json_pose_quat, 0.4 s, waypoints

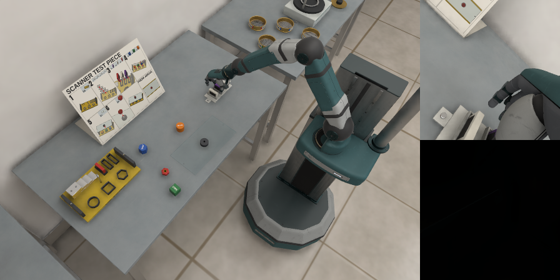R 78 -594 64, 0 0 -100, 0 -100 0, 44, tips 15 6 124, 15 87 126, 6 44 74. Base. Camera 984 12 1301, -44 -30 -85, -61 79 5
{"arm": {"position": [0.078, -0.594, 0.064], "rotation": [0.001, 1.000, 0.000, 0.001], "gripper": 0.044, "thumb": [0.015, 0.006, 0.124], "index": [0.015, 0.087, 0.126], "middle": [0.006, 0.044, 0.074]}, "base": [0.000, 0.000, 0.000]}

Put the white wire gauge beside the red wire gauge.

{"arm": {"position": [0.080, -0.594, 0.039], "gripper": 0.043, "thumb": [0.015, 0.007, 0.124], "index": [0.015, 0.087, 0.125]}}
